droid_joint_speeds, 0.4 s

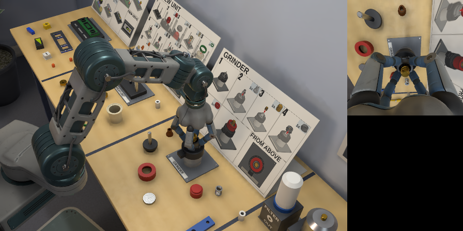R joints 82 -59 24 99 0 57 44, 453 -320 915, 0 0 -100, 39 -92 0, 34, tips 0 -26 156, 26 0 156, 0 27 157, -27 0 156. Torso joints 568. Base. Camera -221 -796 1845, 54 45 -71, 64 -77 0

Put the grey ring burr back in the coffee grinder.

[0.00, 0.00, 0.01, 0.00, 0.00, -0.01, 0.00, 0.87, 0.000, -0.026, 0.010, 0.044, 0.000, 0.022, 0.000, 0.044, 0.023, -0.044, 0.000, 0.021, 0.000, 0.000, 0.000, 0.000]
